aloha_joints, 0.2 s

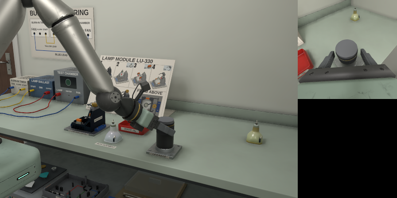R joints -54 28 -15 125 153 33 22, 460 420 87, 51 68 -54, 80 -60 0, 80. Torso joints 484. Base. Camera 775 -348 405, -42 87 -26, 90 44 2
[-0.945, 0.480, -0.259, 2.182, 2.678, 0.571, 0.383, 0.72, 0.484, 0.000, 0.000, 0.000]

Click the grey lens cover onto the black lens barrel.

[-0.938, 0.377, -0.260, 2.249, 2.643, 0.537, 0.392, 0.72, 0.484, 0.000, 0.000, 0.000]
